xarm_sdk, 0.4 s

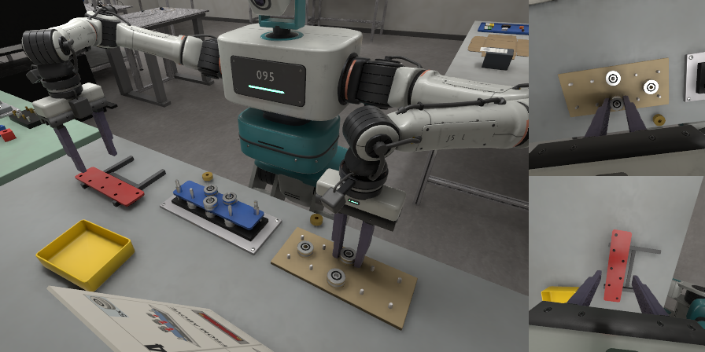R 445 -308 100, 0 0 -100, -100 2 0, 72. L 353 303 23, -1 0 -100, -1 -100 0, 31. Base. Camera 741 391 492, -66 -46 -60, -54 84 -5
right.set_servo_cartesian([445.4, -308.4, 100.2, 179.9, -0.1, -91.0])
right.set_gripper_position(477)
left.set_servo_cartesian([352.9, 303.2, 23.1, 179.9, 0.7, -0.8])
left.set_gripper_position(206)
base.move(0.0, 0.0, 0.0)

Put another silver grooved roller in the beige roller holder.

right.set_servo_cartesian([445.3, -308.4, 100.2, 179.9, -0.1, -91.0])
left.set_servo_cartesian([353.2, 303.1, 23.0, 179.9, 0.7, -0.8])
left.set_gripper_position(306)
base.move(-0.2, 0.0, 0.0)
